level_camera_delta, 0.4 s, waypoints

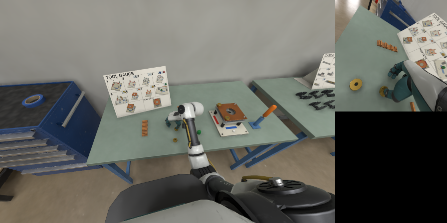R 37 620 415, 0 100 0, -93 0 37, 36, tips 15 21 124, 24 72 126, 6 72 125, -10 41 66, -21 39 59. Base. Head -12 48. Camera 1502, 0 75 66, 100 0 0

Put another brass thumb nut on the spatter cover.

R498502500500500500501t500499500i501500499m500500500r500500500l500500500 B500500500
